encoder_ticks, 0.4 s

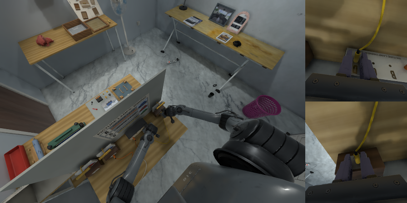R joints -7 39 -28 89 -23 -42 59, 386 -319 55, 35 1 -94, -3 100 0, 23. L joints 21 -7 -75 56 2 -64 75, 381 -117 55, 34 1 -94, -3 100 0, 22. Torso joints 688. Base. Camera 207 -40 979, 33 -28 -90, -65 -76 0
1972,2491,1730,3059,1784,1567,2718,23,2289,1971,1199,2688,2070,1322,2899,22,688,0,0,2048

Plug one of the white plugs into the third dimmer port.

1935,2519,1751,3149,1746,1526,2750,22,2271,2028,1188,2827,2087,1240,2899,22,688,0,0,2048
